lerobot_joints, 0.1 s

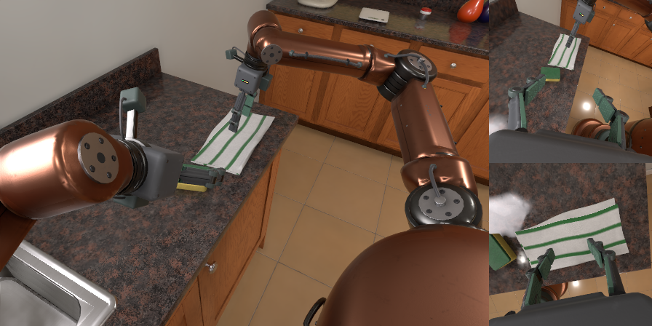R joints 71 94 -46 107 99 -90 31, 601 -477 991, 18 1 -98, 4 -100 0, 79. L joints 122 60 -92 102 -39 40 -32, 525 -113 1139, 9 -75 -66, -99 -11 -1, 110. Torso joints 274. Camera 282 189 1511, 29 -66 -69, -89 -45 5
{"right_j1.pos": 70.8, "right_j2.pos": 93.7, "right_j3.pos": -45.5, "right_j4.pos": 107.3, "right_j5.pos": 98.6, "right_j6.pos": -90.5, "right_j7.pos": 31.4, "right_grip.pos": 57, "left_j1.pos": 122.0, "left_j2.pos": 59.8, "left_j3.pos": -91.7, "left_j4.pos": 102.0, "left_j5.pos": -38.9, "left_j6.pos": 40.1, "left_j7.pos": -31.9, "left_grip.pos": 80, "t1.pos": 273.8}

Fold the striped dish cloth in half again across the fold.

{"right_j1.pos": 70.9, "right_j2.pos": 93.3, "right_j3.pos": -45.7, "right_j4.pos": 106.3, "right_j5.pos": 98.5, "right_j6.pos": -90.7, "right_j7.pos": 30.7, "right_grip.pos": 57, "left_j1.pos": 122.0, "left_j2.pos": 59.8, "left_j3.pos": -91.7, "left_j4.pos": 102.0, "left_j5.pos": -39.0, "left_j6.pos": 40.0, "left_j7.pos": -31.9, "left_grip.pos": 80, "t1.pos": 273.8}
